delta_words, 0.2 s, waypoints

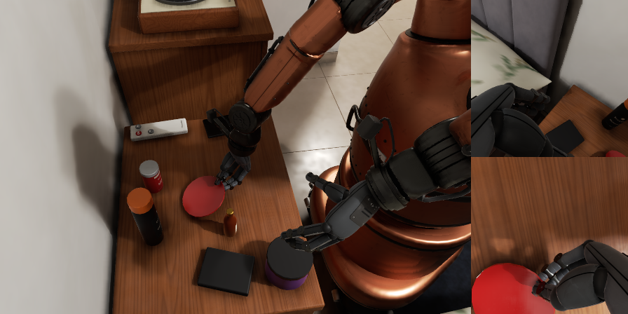R -34 741 509, -61 65 -46, 51 76 40, 0, tips 14 33 104, 18 44 104, 3 43 103, -10 40 101. L 100 483 286, -61 60 52, 39 -34 85, 81, tips 13 10 103, 18 -89 104, 3 -89 105, -11 -90 102. Camera 785, 0 78 62, 100 0 0

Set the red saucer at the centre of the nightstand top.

R down 13 near 1 tipaway 0t503534480i498482491m500495498r501498498 L right 0
